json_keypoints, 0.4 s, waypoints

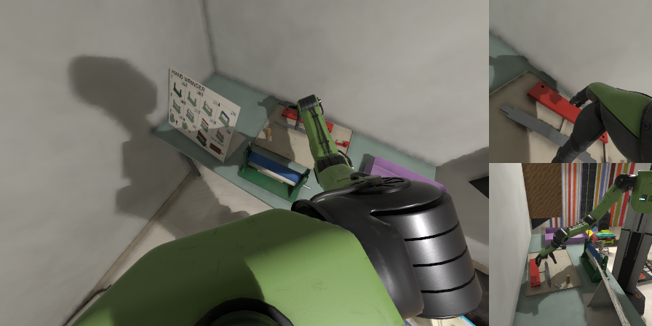R 574 -465 91, -1 -4 -100, 70 -72 3, 96, tips 15 -12 123, 24 103 125, 6 107 126, -10 40 66. Base. Camera 109 -19 753, 42 -13 -90, -29 -96 0
{"arm": {"points": [575.3, -460.1, 211.2, 534.0, -423.8, 89.7, 614.9, -506.8, 92.8], "thumb": [14.6, -12.5, 122.9], "index": [23.5, 103.2, 125.2], "middle": [6.0, 106.6, 125.7], "ring": [-9.7, 39.9, 65.6]}, "base": [0.0, 0.0, 0.000]}

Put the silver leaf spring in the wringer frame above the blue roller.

{"arm": {"points": [575.3, -460.2, 186.2, 544.4, -434.4, 65.2, 604.6, -496.2, 67.4], "thumb": [14.8, 7.6, 124.1], "index": [23.4, 86.1, 124.8], "middle": [6.0, 86.0, 124.9], "ring": [-9.7, 40.1, 65.3]}, "base": [-0.1, 0.0, 0.001]}
